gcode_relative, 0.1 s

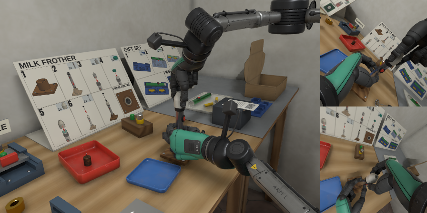R 529 30 171, 1 -1 -100, 76 -64 2, 24, tips 15 26 124, 23 67 125, 6 64 125, -10 43 56, -22 42 51. L 528 38 89, 63 -76 -17, -77 -64 0, 17, tips 15 -29 124, 23 -61 126, 6 -61 126, -10 -43 56, -22 -41 51. Base. Camera 196 570 383, 56 -75 -34, -81 -59 -2

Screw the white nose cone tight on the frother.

T1 G91 G1 X0.0 Y0.0 Z0.0 A0.0 B0.0 C0.0 S10.1
T1 M100 (thumb) -3.0 -9.8 1.5
T1 M100 (index) 0.9 7.1 1.9
T1 M100 (middle) 0.0 2.7 1.1
T2 G91 G1 X0.0 Y0.0 Z0.0 A0.0 B0.0 C0.0 S1.5
